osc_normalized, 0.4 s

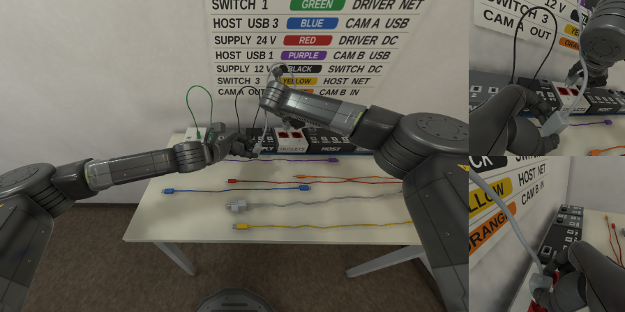R 711 -219 128, 58 -2 -81, -1 -100 2, 8, tips 19 31 124, 18 62 126, 6 45 63, -10 43 56, -22 42 50. L 545 -64 113, 3 -86 -52, -100 -1 -4, 19, tips 16 -30 124, 24 -64 125, 7 -63 125, -10 -43 56, -22 -42 51. Base. Head 0 35. Camera 166 0 466, 71 0 -70, 0 -100 0

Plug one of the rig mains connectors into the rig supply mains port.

[-0.005, -0.001, -0.032, 0.000, 0.000, 0.000, 1.00, 0.000, 0.000, 0.000, 0.000, 0.000, 0.000, 0.000, 0.000, 0.000, 0.000, 0.000, 0.000, 0.000, 0.000, 0.000, 0.000, 0.000, 0.000, 0.000, 0.000, 0.000, 0.91, 0.000, 0.000, 0.000, 0.000, 0.000, 0.000, 0.000, 0.000, 0.000, 0.000, 0.000, 0.000, 0.000, 0.000, 0.000, 0.000, 0.000, 0.000, 0.000, 0.000]
